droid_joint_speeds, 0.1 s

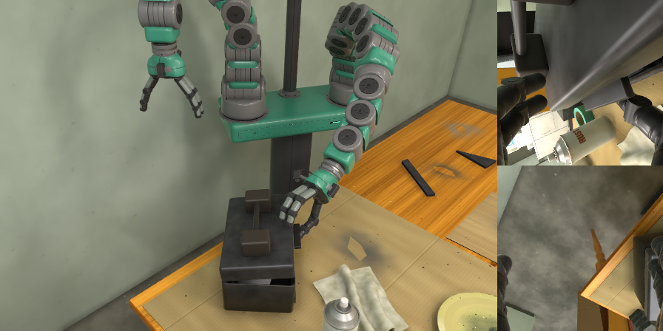R joints 15 4 15 19 -30 31 -87, 444 -505 328, 0 0 -100, 43 90 0, 126, tips 0 -75 146, 12 74 147, -12 74 147. L joints -53 16 25 17 51 7 -106, 765 -276 151, 47 -72 -51, -18 49 -85, 64, tips 0 41 146, 12 -40 147, -12 -39 146. Camera 1493 -579 841, -80 21 -56, 26 97 0

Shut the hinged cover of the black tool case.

[0.00, 0.00, 0.00, 0.00, 0.00, 0.00, 0.00, 0.00, 0.000, 0.000, 0.000, 0.000, 0.000, 0.000, 0.000, 0.000, 0.000, -0.03, 0.01, 0.04, -0.01, 0.05, 0.00, 0.05, 0.50, 0.000, 0.000, 0.000, 0.000, 0.000, 0.000, 0.000, 0.000, 0.000]
